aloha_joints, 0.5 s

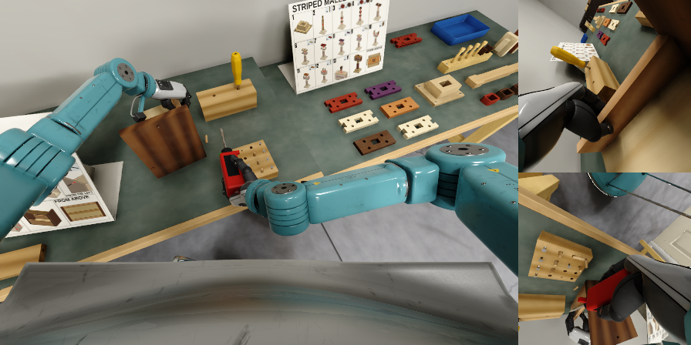R joints 57 21 -101 120 2 -65 -67, 378 59 933, 92 35 -19, -34 46 -82, 35, tips 1 22 122, 22 68 125, 6 76 126. L joints 56 26 -45 46 74 -49 -66, 640 258 862, 24 14 -96, -51 86 0, 11, tips 10 -34 123, 21 -60 125, 3 -61 125. Torso joints 372. Base. Head 0 62. Camera 112 0 1409, 47 0 -88, 0 -100 0
[0.970, 0.449, -0.792, 0.809, 1.291, -0.852, -1.156, 0.12, 0.010, -0.034, 0.123, 0.021, -0.060, 0.125, 0.003, -0.061, 0.125, 0.994, 0.360, -1.756, 2.100, 0.042, -1.128, -1.162, 0.37, 0.001, 0.022, 0.122, 0.022, 0.068, 0.125, 0.006, 0.076, 0.126, 0.372, 0.000, 0.000, 0.000, -0.001, 1.081]

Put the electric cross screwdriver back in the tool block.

[0.972, 0.447, -0.794, 0.808, 1.289, -0.855, -1.156, 0.00, 0.020, -0.078, 0.097, 0.020, -0.030, 0.109, 0.005, -0.044, 0.117, 1.056, 0.357, -1.594, 2.112, 0.318, -1.188, -1.087, 0.21, 0.008, 0.049, 0.115, 0.020, 0.053, 0.120, 0.006, 0.063, 0.122, 0.372, 0.000, 0.000, 0.000, -0.002, 1.080]
